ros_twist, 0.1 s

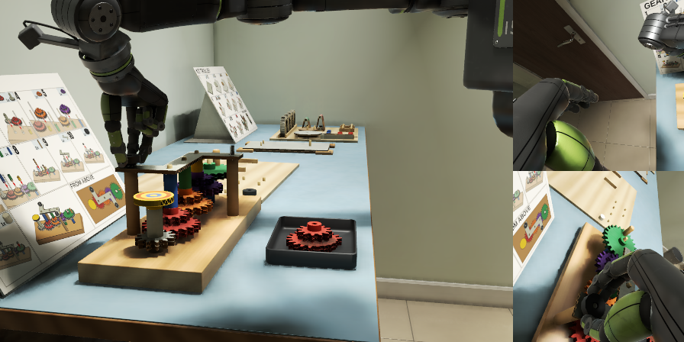R 562 -298 972, 0 0 -100, -63 -78 0, 22, tips 16 29 124, 24 66 126, 6 65 125, -10 43 56, -22 42 51. L 424 -45 1273, 0 0 -100, -100 0 0, 96, tips 15 12 123, 21 -106 124, 4 -106 125, -13 -107 122, -28 -104 102. Base. Camera 665 492 1108, -35 -91 -20, -93 36 0

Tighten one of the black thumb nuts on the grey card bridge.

right_twist: {linear: {x: -0.001, y: -0.002, z: -0.005}, angular: {x: 0.00, y: 0.01, z: 0.15}}
right_gripper: {position: 0.024}
right_thumb: {thumb_x: -0.005, thumb_y: -0.040, thumb_z: 0.005}
right_index: {index_x: 0.002, index_y: 0.037, index_z: 0.006}
right_middle: {middle_x: 0.000, middle_y: 0.033, middle_z: 0.005}
right_ring: {ring_x: 0.000, ring_y: 0.000, ring_z: 0.000}
right_little: {little_x: 0.000, little_y: 0.000, little_z: 0.000}
left_twist: {linear: {x: 0.000, y: 0.000, z: 0.000}, angular: {x: 0.00, y: 0.00, z: 0.00}}
left_gripper: {position: 0.096}
left_thumb: {thumb_x: 0.000, thumb_y: 0.000, thumb_z: 0.000}
left_index: {index_x: 0.000, index_y: 0.000, index_z: 0.000}
left_middle: {middle_x: 0.000, middle_y: 0.000, middle_z: 0.000}
left_ring: {ring_x: 0.000, ring_y: 0.000, ring_z: 0.000}
left_little: {little_x: 0.000, little_y: 0.000, little_z: 0.000}
cmd_vel: {linear: {x: 0.000, y: 0.000}, angular: {z: 0.00}}
